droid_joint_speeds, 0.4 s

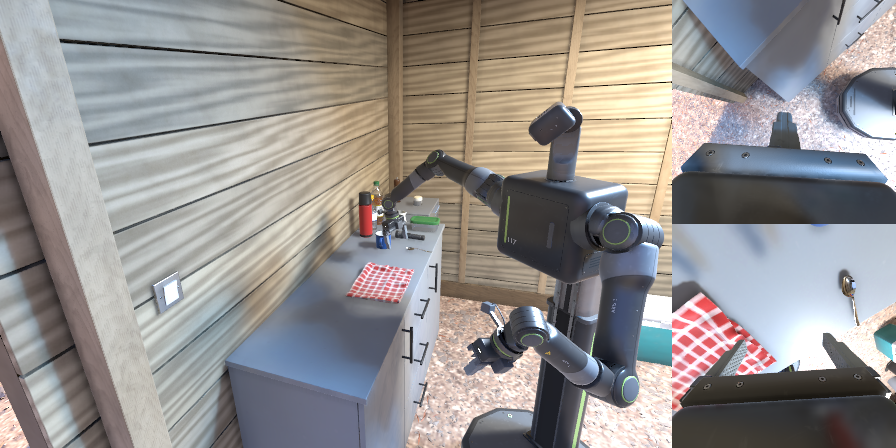R joints -51 98 73 117 -57 37, 176 -730 111, -17 5 -98, -95 -29 14, 110. L joints 20 18 115 50 -107 -66, 497 174 161, 25 -49 -83, -96 1 -29, 0. Torso joints 802. Camera 1047 769 830, -33 -88 -34, -93 37 -6

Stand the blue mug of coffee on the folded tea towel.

[-0.09, 0.01, -0.29, -0.51, 0.42, 0.64, 0.00, 0.00, -0.01, 0.01, -0.01, -0.01, 0.00, 1.00, 0.000]
